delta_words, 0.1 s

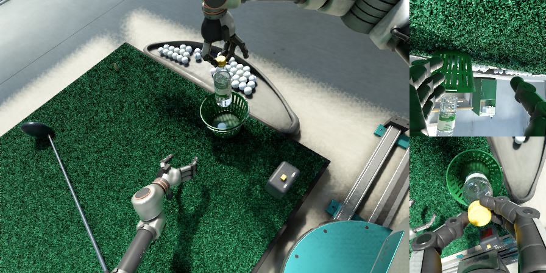R -19 419 498, -1 100 0, 91 0 42, 23, tips 0 -18 144, 23 11 145, 0 22 146, -23 77 145. L -209 701 277, 28 56 78, -94 1 33, 92, tips 0 55 145, 23 -54 146, 0 -54 147, -23 -55 147. Base. Camera 873, -15 87 47, 99 17 0

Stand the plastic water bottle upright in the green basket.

R right 7 away 8 tipaway 0 close 14t500529484i500482491m500470486r500500500 L right 0 open 1t500501500m500500500r500500500 B500500500
